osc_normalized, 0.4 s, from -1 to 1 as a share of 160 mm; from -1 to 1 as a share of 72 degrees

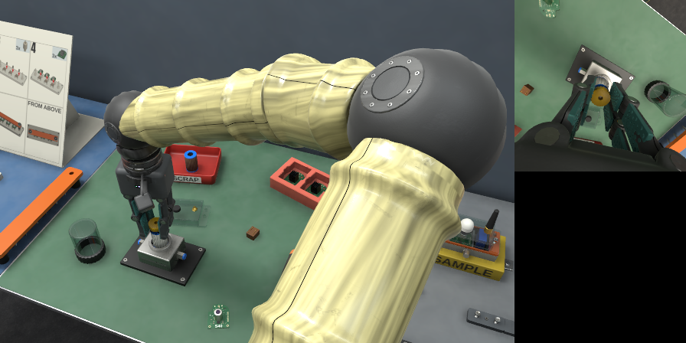R 735 -80 926, 1 1 -100, 3 100 1, 24. Camera 156 -339 1613, 72 9 -68, 12 -99 -1

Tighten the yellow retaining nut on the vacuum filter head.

[0.003, 0.000, -0.001, -0.001, 0.003, -0.341, 0.99]
